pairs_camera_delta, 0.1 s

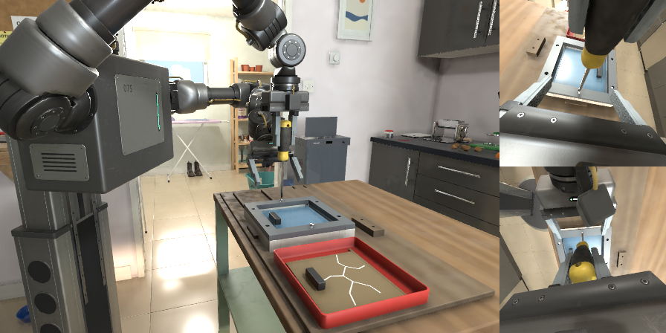R 86 -65 726, 0 97 23, 91 -10 41, 32. L 77 32 768, 23 78 -59, -96 7 -28, 110. Base. Camera 1216, 0 -97 -23

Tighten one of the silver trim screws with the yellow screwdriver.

R: position x=+1 y=+0 z=+0 rotation rx=+0.0 ry=-30.2 rz=-7.2 grip=-32 | L: position x=+0 y=+0 z=+0 | base forward=+0 left=+0 turn_left=+0.0
